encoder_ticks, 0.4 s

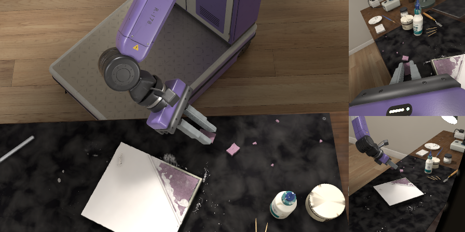R joints -124 97 121 116 143 78 -121, 335 588 62, -27 67 -69, 93 37 -1, 20. Torso joints 355. Camera 617 820 1017, -25 -30 -92, -69 72 -5
637,3157,3421,3368,3673,2937,671,20,355

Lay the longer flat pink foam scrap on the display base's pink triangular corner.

650,3173,3431,3369,3731,2809,760,14,354
